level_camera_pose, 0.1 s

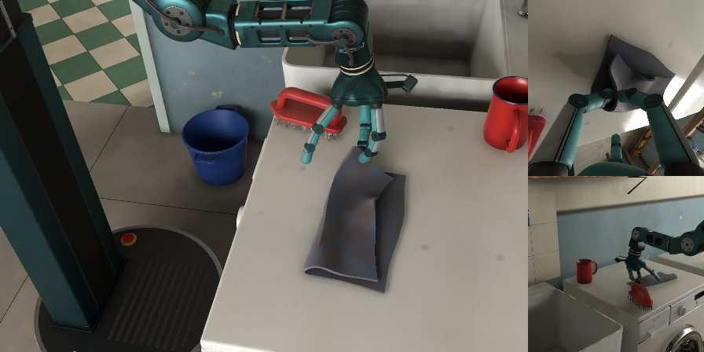R 117 751 800, -1 87 -49, -36 -46 -81, 60, tips 0 -11 153, 7 4 150, -83 48 147. Camera 807, -5 70 71, 100 7 0
R529688450499587451464454419060t500500500i500500500m500500500

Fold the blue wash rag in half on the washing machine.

R529688450499587451464454419045t500510495i491495494
